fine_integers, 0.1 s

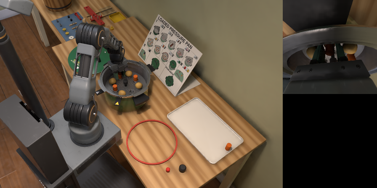R 433 174 118, -3 -12 -99, 97 -23 0, 32. Base. Camera -262 -660 1254, 46 44 -77, 69 -73 0
43331,17389,11830,24056,18976,-1496,3219,0,0,0

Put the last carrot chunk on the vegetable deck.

43330,17329,13420,24047,18985,-1479,3219,2,2,-4
